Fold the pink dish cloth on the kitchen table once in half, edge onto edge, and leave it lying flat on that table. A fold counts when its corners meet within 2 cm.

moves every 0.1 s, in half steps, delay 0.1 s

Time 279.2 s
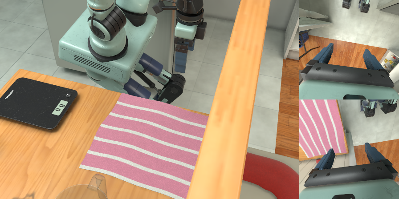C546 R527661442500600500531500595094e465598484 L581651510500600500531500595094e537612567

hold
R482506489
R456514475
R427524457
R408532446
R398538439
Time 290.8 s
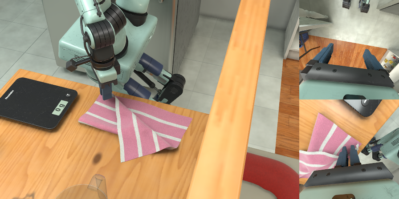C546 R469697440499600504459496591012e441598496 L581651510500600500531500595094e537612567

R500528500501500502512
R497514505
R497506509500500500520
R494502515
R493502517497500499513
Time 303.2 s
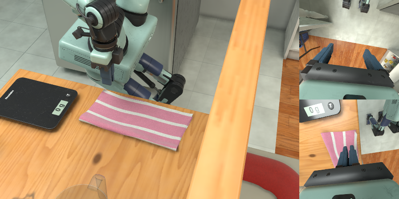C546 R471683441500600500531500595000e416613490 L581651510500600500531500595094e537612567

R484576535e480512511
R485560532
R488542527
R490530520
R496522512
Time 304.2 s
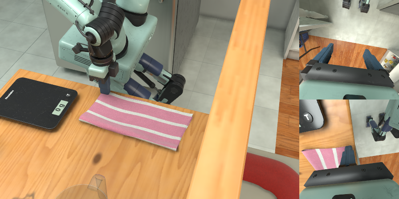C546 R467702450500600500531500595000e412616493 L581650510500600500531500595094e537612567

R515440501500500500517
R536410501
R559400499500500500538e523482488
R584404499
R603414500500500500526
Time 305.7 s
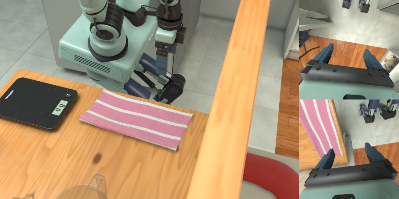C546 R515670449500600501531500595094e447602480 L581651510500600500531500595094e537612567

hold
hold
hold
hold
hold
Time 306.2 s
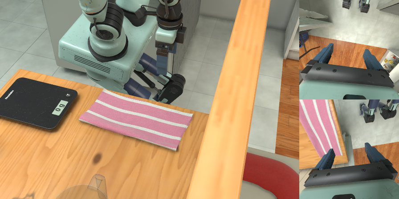C546 R515670449500600500531500595094e447602480 L581650510500600500531500595094e537612567

hold
hold
hold
hold
hold
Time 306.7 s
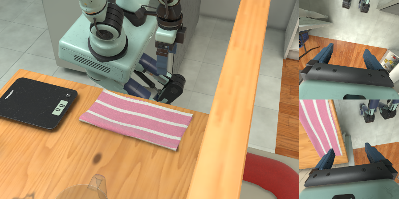C546 R515670449500600500531500595094e447602480 L581651510500600500531500595094e537612567

done
